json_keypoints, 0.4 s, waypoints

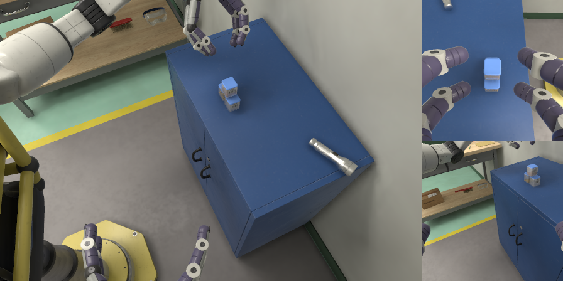R 445 -115 255, 18 96 -23, 97 -21 -10, 202, tips 29 -117 235, 29 116 235, -29 116 235, -29 -116 235. L 739 437 223, 16 -70 -69, -98 -22 0, 70, tips 29 48 234, 29 -48 235, -29 -48 235, -29 47 234. Camera 552 -269 951, 10 46 -88, 98 -21 0
{"right": {"points": [424.0, -229.6, 282.4, 337.5, -92.1, 265.8, 553.3, -137.6, 243.7], "thumb": [29.5, -116.6, 234.6], "index": [29.5, 116.4, 234.7], "middle": [-29.5, 116.4, 234.7], "ring": [-29.5, -116.4, 234.7]}, "left": {"points": [720.1, 521.6, 306.1, 695.5, 427.2, 223.1, 782.9, 446.9, 223.1], "thumb": [29.5, 47.6, 234.4], "index": [29.5, -47.6, 234.6], "middle": [-29.5, -47.5, 234.5], "ring": [-29.5, 47.3, 234.4]}}

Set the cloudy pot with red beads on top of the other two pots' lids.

{"right": {"points": [424.2, -229.6, 282.4, 337.5, -92.1, 265.8, 553.4, -137.5, 243.6]}, "left": {"points": [719.0, 524.7, 309.4, 693.8, 430.5, 226.1, 781.9, 450.3, 226.0], "thumb": [29.5, 47.6, 234.3], "index": [29.5, -48.3, 234.8], "middle": [-29.5, -47.9, 234.6], "ring": [-29.5, 47.0, 234.1]}}
